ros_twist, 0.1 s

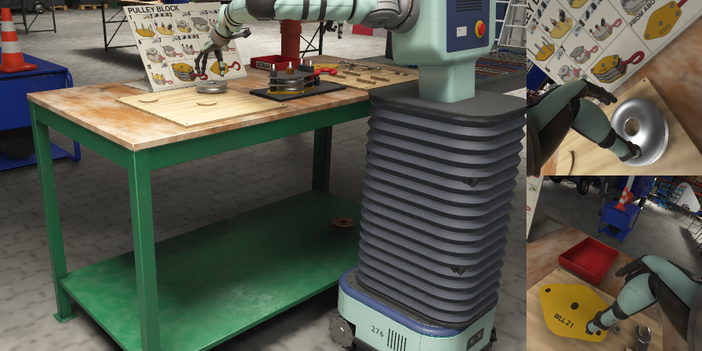R 633 -212 993, 0 44 -90, 100 0 0, 57, tips 13 -8 104, 13 86 105, 5 37 62. L 599 396 921, 0 0 -100, -98 -20 0, 76, tips 12 7 103, 17 -79 107, 4 -85 105. Base. Camera -866 1477 1248, 70 -62 -35, -66 -75 1

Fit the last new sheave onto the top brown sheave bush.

right_twist: {linear: {x: -0.005, y: -0.004, z: 0.003}, angular: {x: 0.00, y: 0.00, z: 0.00}}
right_gripper: {position: 0.057}
right_thumb: {thumb_x: 0.000, thumb_y: 0.000, thumb_z: 0.000}
right_index: {index_x: 0.000, index_y: 0.000, index_z: 0.000}
right_middle: {middle_x: 0.000, middle_y: 0.000, middle_z: 0.000}
left_twist: {linear: {x: 0.067, y: 0.093, z: -0.298}, angular: {x: 0.00, y: 0.00, z: 0.00}}
left_gripper: {position: 0.063}
left_thumb: {thumb_x: 0.004, thumb_y: -0.034, thumb_z: 0.007}
left_index: {index_x: -0.001, index_y: 0.011, index_z: 0.007}
left_middle: {middle_x: 0.007, middle_y: 0.018, middle_z: 0.004}
cmd_vel: {linear: {x: 0.000, y: 0.000}, angular: {z: 0.00}}
